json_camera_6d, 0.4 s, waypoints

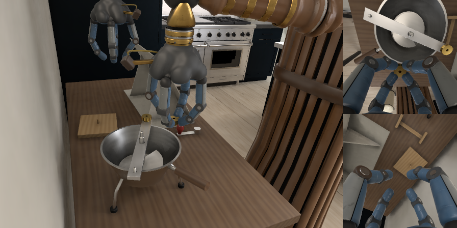R -196 -203 855, -5 88 47, -99 2 -15, 50, tips 0 -35 179, 34 0 179, 0 35 179, -34 0 179. L 7 10 602, -5 88 46, -91 -23 34, 21, tips 0 21 176, 20 0 175, 0 -20 175, -20 0 175. Camera 508, 6 -88 -47
{"right": {"position": [-0.196, -0.203, 0.855], "rotation": [0.143, 0.468, -0.872, -0.988, 0.022, -0.150], "gripper": 0.050, "thumb": [0.000, -0.035, 0.179], "index": [0.034, 0.000, 0.179], "middle": [0.000, 0.035, 0.179], "ring": [-0.034, 0.000, 0.179]}, "left": {"position": [0.007, 0.010, 0.602], "rotation": [-0.409, 0.407, -0.817, -0.911, -0.229, 0.342], "gripper": 0.021, "thumb": [0.000, 0.021, 0.176], "index": [0.020, 0.000, 0.175], "middle": [0.000, -0.020, 0.175], "ring": [-0.020, 0.000, 0.175]}}

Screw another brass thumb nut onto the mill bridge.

{"right": {"position": [-0.197, -0.203, 0.855], "rotation": [0.143, 0.469, -0.871, -0.988, 0.022, -0.150], "gripper": 0.050, "thumb": [0.000, -0.036, 0.179], "index": [0.034, 0.000, 0.179], "middle": [0.000, 0.034, 0.179], "ring": [-0.034, 0.000, 0.179]}, "left": {"position": [-0.064, 0.058, 0.519], "rotation": [-0.221, 0.447, -0.867, -0.974, -0.150, 0.171], "gripper": 0.006, "thumb": [0.000, 0.004, 0.167], "index": [-0.003, 0.000, 0.161], "middle": [0.000, 0.004, 0.161], "ring": [0.003, 0.000, 0.161]}}
